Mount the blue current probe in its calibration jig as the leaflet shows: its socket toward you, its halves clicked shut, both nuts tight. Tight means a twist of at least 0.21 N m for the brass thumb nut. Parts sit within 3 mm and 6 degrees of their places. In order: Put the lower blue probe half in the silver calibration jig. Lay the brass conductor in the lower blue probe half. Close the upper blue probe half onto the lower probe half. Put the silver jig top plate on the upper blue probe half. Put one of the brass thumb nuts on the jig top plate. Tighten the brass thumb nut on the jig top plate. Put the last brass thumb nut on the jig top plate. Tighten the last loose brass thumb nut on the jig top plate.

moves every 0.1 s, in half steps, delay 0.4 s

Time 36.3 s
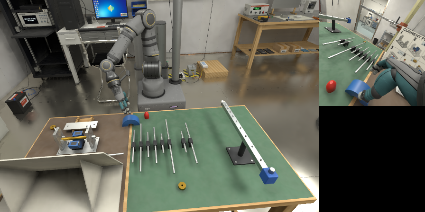C537 R458636427532595505513501401060t512503605i518576606m504576606e482548497

R502520498t500501500i500499500m500498500
R503536497i499500500m500499500
R504548493t501510500i499495500m500496499
R502556492500502500500t500503500i500497500m500497500
R501558494t500502500
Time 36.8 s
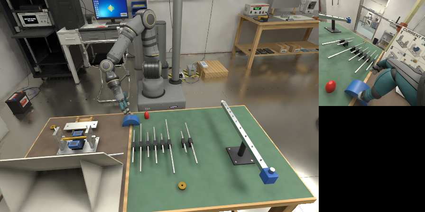C537 R458636427532595505513501401060t512503605i518576606m504576606e481548496

R498552498t500505500i500498500m500497500
R500542500t501514498i500492499m500494499
R500530500t500500499i500501500m500499500
R500518500t500495500i500502500m500502501
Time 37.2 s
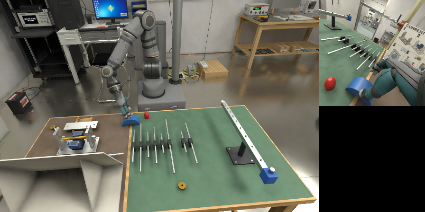C537 R459645426532594505513501401051t513508605i517572606m504572605e481548485

R500510498t499492500i500504500m500504500
Rm500502500
R500500500t500498500
Rt500504500i500498500m500497500
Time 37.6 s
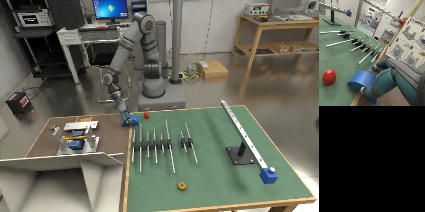C537 R459652426532595505512501401044t513513604i518569606m504569605e480550477

Rt500510500i500492500m500491500
Rt500512500i500488500m500488500
Rt500512500i500488500m500488500
Rt500503500i500498500m500499500
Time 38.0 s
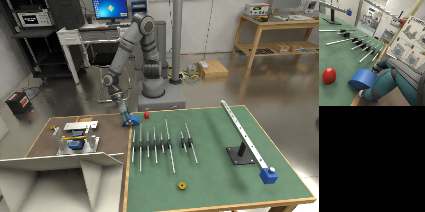C537 R459653426532595505512501401052t513507604i518571605m504571605e480550477

Rt501514497i500493498m500497498
Rt502525493i499486496m500493497
Rt503528491i499483495m500490496
Rt503530490i499480494m500487496
Ri500480495
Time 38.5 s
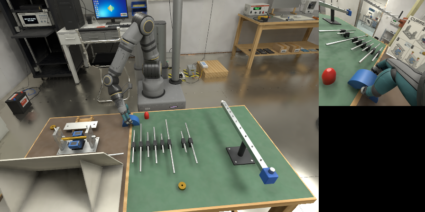C537 R459653426532595505512501401037t513514605i518563606m504564606e480550477

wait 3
R500488498
R500476498
R500452500
R500434502
R496420499500504500500
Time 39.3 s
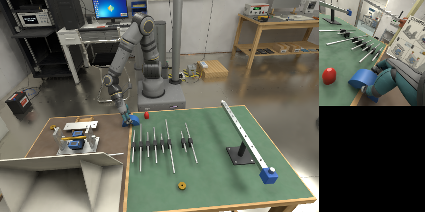C537 R459653426532595505512501401034t513516604i518563605m503563605e480550477

R489418494500510500500
R479422483500522500500
R468428477500530500500
R461430471500536500500
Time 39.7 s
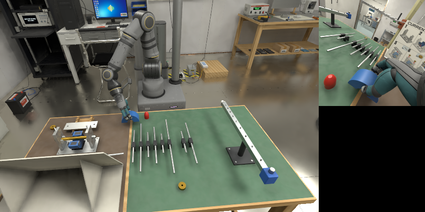C537 R459645426532595505512501401034t513516604i518563605m503563605e481548486

R456430468500540500500
R454428467500542500500
R456428470498542500500
R456428470498542500500
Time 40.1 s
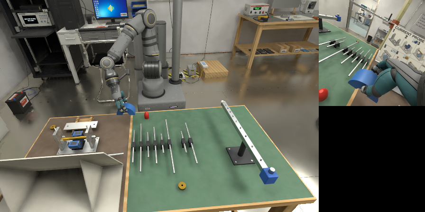C537 R454629422532595499495501400034t513516605i518563605m503563605e482549502

R457430470498542500500
R458432468500542500500
R457432470500542500500
R457432470500542500500
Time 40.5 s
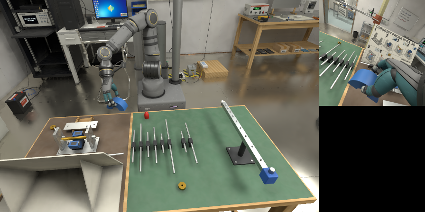C537 R447618417531595492472501404034t513516605i518563605m503563605e484549504

R457436470500542500500
R458450468498542500500
R456470466500542500500
R452500465500542500500
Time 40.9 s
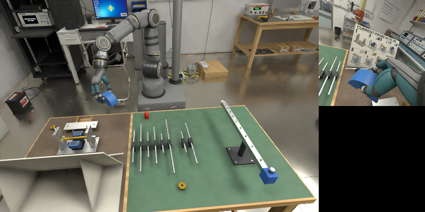C537 R439606412528595484448501415034t513516605i518563605m503563605e487549503

R447526464500542500500
R445544463500540500500
R443548461500540502500
R443550461500542502500
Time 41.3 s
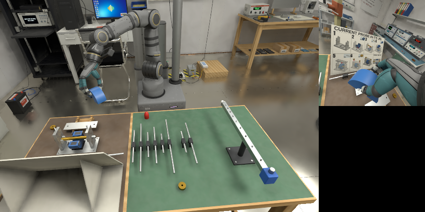C537 R429598405522595476425501434034t513516605i518563605m503563605e487548496

R446550459498542502500
R447550462498542500500
R449548464500542500500
R450548466500540500500
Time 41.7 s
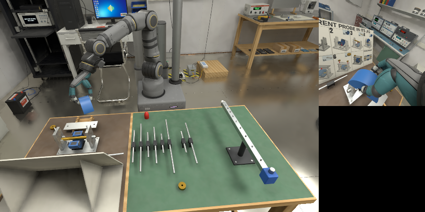C537 R419607398515595472411501455034t513516605i518562605m503563605e483548486

R457546470500534502500
R468540479500524502500
R482530488500514502500
R491516494500508500500
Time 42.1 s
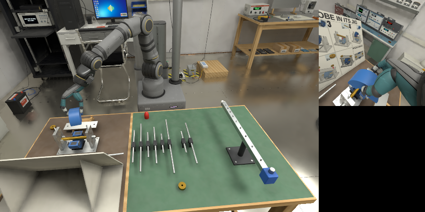C537 R410615392509594469403502477034t513516605i518562605m503563605e479550477

hold
hold
hold
hold
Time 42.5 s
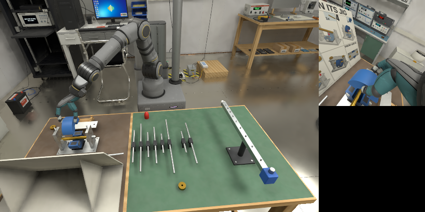C537 R405622388504594467400501491034t513516605i518562605m503563605e476553468

hold
hold
R502496502
hold
Rt502530490m501488497
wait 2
R498504500
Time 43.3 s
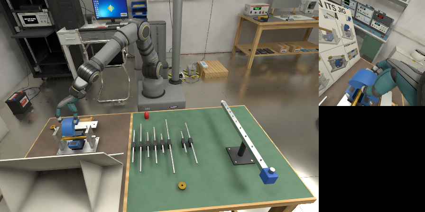C537 R405622388504594467400501492034t513516605i518562605m503563605e476553467

R498514500502500500500
R498528498
R500538498
R502544498502500500500
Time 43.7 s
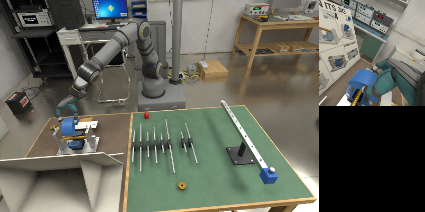C537 R405622388504594467400501492034t512516604i518562605m504563605e476553467

R502544500
R500536500
R498526500
R498518500
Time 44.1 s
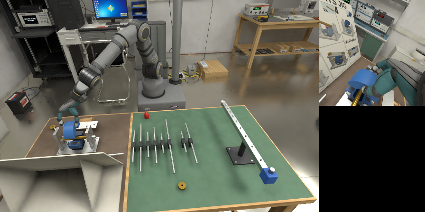C537 R405629388503595468400501492034t512516604i518562605m504563605e475555464

R500514502
R500512502
R500510502
R500510502
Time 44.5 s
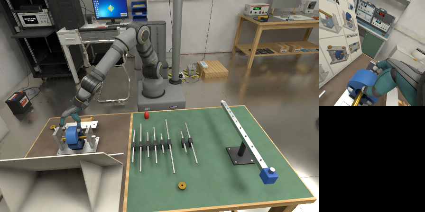C537 R404635388503595469400501492034t512516604i518562605m504563605e475556461

R500510502t504530490
R500510502
R500510500
hold
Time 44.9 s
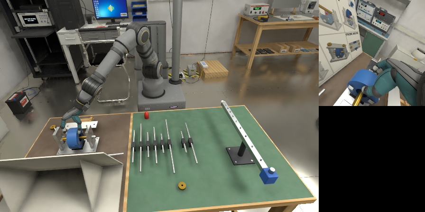C537 R404638388503595469400501492034t512516604i518562605m504563605e475557461

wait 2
R500510500t502516497i499490498m500494499
R500508500t499500500i500499500m500499500
R500506500t500499500i500501500m500501500
Rt500499500i500502500m500502500
R502502498t500499500i500502500m500502500
Rt500498500i500503500m500503500
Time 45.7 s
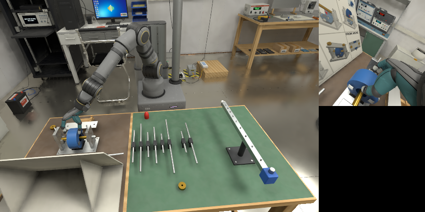C537 R404638388503595468400501492034t513516605i518562605m504563605e475557460

Rt500492500i500507500m500507500
Rt500494500
Ri499503500m499503500
R500496500t500499500
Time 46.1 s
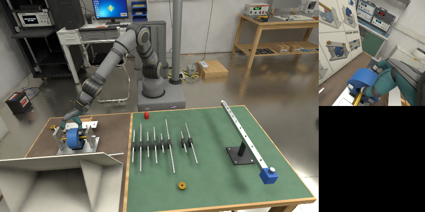C537 R404639388503595469400501492039t513513605i519565605m504565606e475557460

R500486500
R500470498t500501500
R498444498500498500500
R498426502502496500500t500500499i500501500
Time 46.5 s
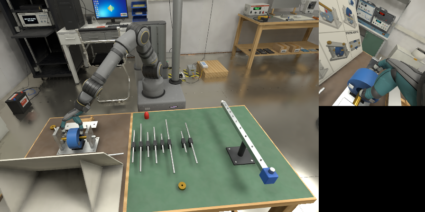C537 R405639388503595469400501492051t513507605i518571605m504571606e475557460

R494426507502488500500
R495446515504480499500t500499500m500501500
R495474523506470499500i500501500
R495494530508462500500t500498501i500501500m500502500
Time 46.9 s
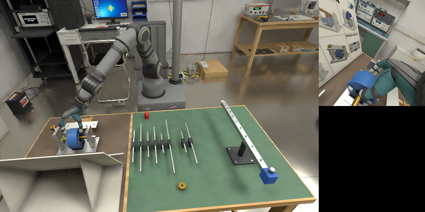C537 R405634388503595469400501492050t513508605i518571606m503571606e475556462

R495504532510458502500t500499500i500501500
R493506533509458504500t500499500i500502500
R493506531507458504500t500499500
R495508532507458504500i500502500m500502500
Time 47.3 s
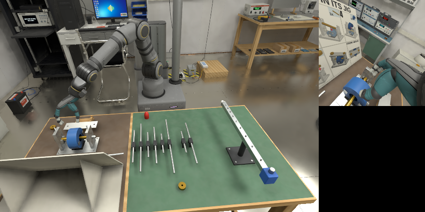C537 R404624390507596472402501481052t513507604i518571606m503571606e474553469

R495508532507456504500t500499500
R495506532509456506500t500498500i500501500
R493506533507456506500i500501500
R495506534507458506500t500498500i500502500m500502500
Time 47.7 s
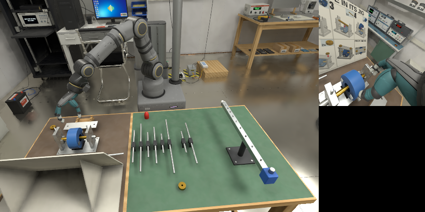C537 R403625397512597480412501453055t513505605i518573606m503573606e471552475

R495506534507458506500
R497506532507456508500t500498500
R495506532504456509500t500499500
R495508532504456509500t500498500i500501500m500501500
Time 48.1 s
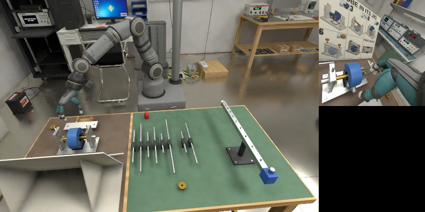C537 R402626403513598487425501434058t513504605i518574606m503574606e469552478

R495508534505458507500
R495508532505458507500i500502500m500502500
R494510529505458507500t500499500
R493516523502458509500t500498500i500502500m500502500
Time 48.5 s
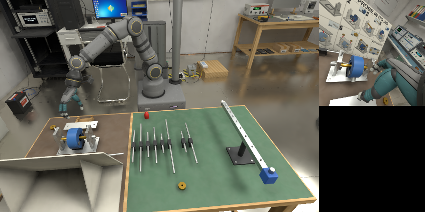C537 R401627409511599494446501416061t513502605i518576606m503576606e466552480

R492522517502458509500
R492528508502458509500
R491532504502460509500i500501500
R492536500501466506500
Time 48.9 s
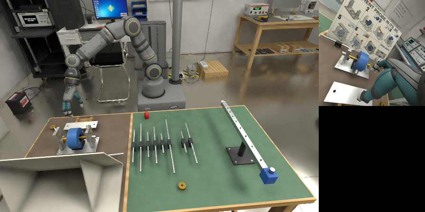C537 R400628415507600499470501405064t513501605i518578606m503578606e463553482

R494532499501476506500
R496526499499486504500
R498516500500492502500
hold
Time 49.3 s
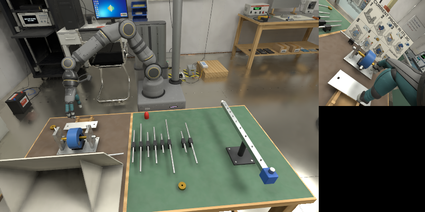C537 R398633418501600501496501400067t512499605i518579606m503579606e457556482

hold
hold
R502510498i500501500
R502524498t500502500i500499500m500498500
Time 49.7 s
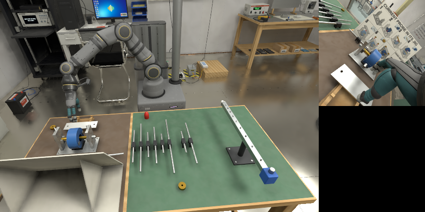C537 R397638418498600500508501400067t512499605i518579606m503579606e453558482

R502548498m500499500
R500562498t500509501i500495501m500497500
R500566498t500499500i500501500m500500499
R500558498t500506500i500497500m500498499
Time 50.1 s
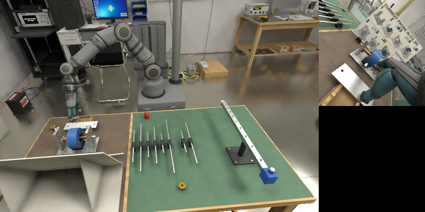C537 R397640418498600501508501400067t512499605i518580606m503579606e452559481

R500540500t500497499i500502499m500501500
R500526500t500501500i499500500m500499500
Rt500497499i500501499m500501500
Rt500498500i500499500
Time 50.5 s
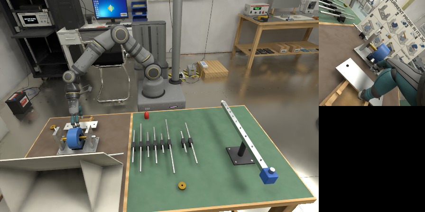C537 R397651418498600501508501400061t512503605i518578606m503577605e447562481

R502500498
Rt500503500i500497500m500497500
Rt500505500i500495500m500495500
Rm500495500
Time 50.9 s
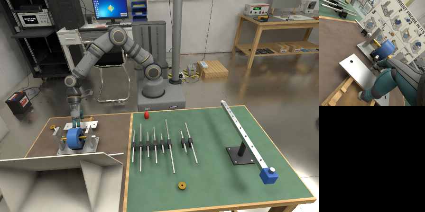C537 R397655418498600501508501400062t512503604i518577605m503577605e446564481

Rt500504500i500495500m500495500
Rt500504500i500495500m500495500
Rt500504500i500495500m500495500
Rt500504500i500495500m500495500
Rt500501500i500499500m500500501
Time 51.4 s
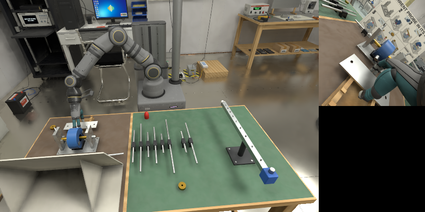C537 R397655418498600501508501400055t513506605i518573605m503573605e446564481

Rt501508500i500496500m500499500
Rt501516498i500492499m500496499
Rt501520497i500488498m500494498
hold
Rt501520497i500486498m500492499
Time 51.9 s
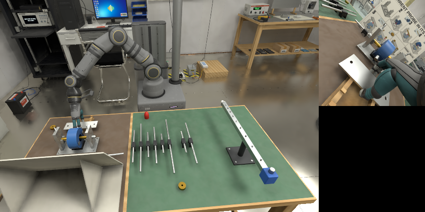C537 R397655418498600501508501400045t513510605i518568605m503568605e446564481

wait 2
R500490500
R500476500
R504448501
R506426499
R511406494
R514400483
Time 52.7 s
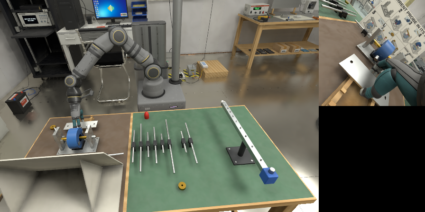C537 R397654418498600501508501400045t513510605i518567605m503568605e446563481

R517408461
R518422436
R517436414
R516442399
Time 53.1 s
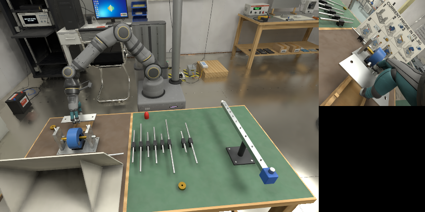C537 R398641417498600501508501400045t513510605i518567605m503568605e452559481

R515450397
R513460405
R510486426
R507512450
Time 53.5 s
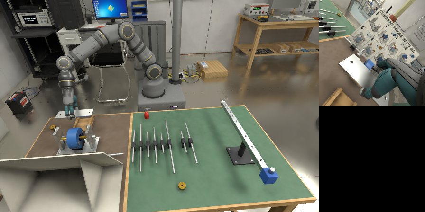C537 R401627406498600501508501400045t513510605i518567605m503568605e456557479

R504530474
R503530488
R503520497
hold
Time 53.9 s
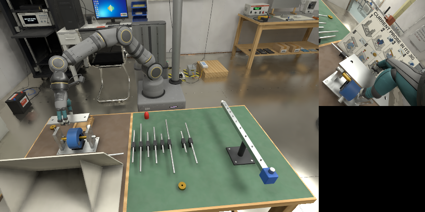C537 R404622389498600501508501400045t513510605i518567605m503568605e453561470

hold
hold
hold
R500500500
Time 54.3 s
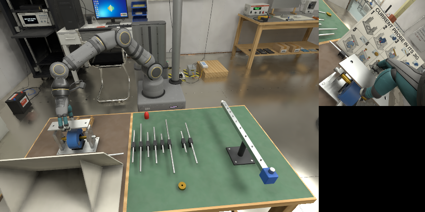C537 R404626387498600501509501400045t513510605i518567605m503568605e452562469

R500504498502500502500
R503508497
R503506495
R501504496502500500500
R498502500
hold
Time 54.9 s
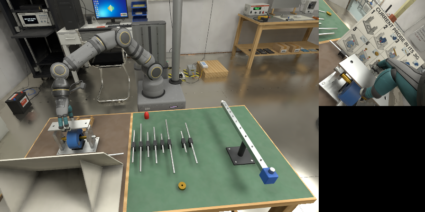C537 R404627387498600501508501400045t513510605i518567605m503568605e452562469

R501500504
R502500502
R504500501
R503502497
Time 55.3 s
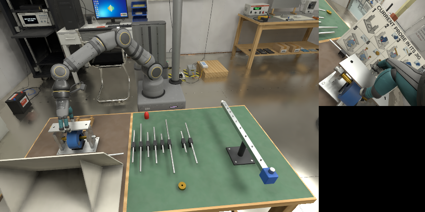C537 R404628387497600502508502400045t513510605i518567605m503568605e452563468

R501502496
R499504496
R500506498
R500508500
